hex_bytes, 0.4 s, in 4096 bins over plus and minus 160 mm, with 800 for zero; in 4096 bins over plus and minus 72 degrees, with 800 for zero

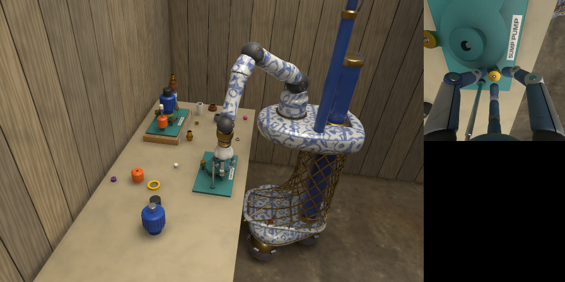R 78 963 1138, 0 100 0, 80 0 -60, 31, tips 0 -24 147, 21 12 147, -20 11 147. Base. Camera 1042, 2 57 82, 100 -3 0

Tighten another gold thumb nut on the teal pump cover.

8038008528007FF28AC74800800800800800800800800800800800800
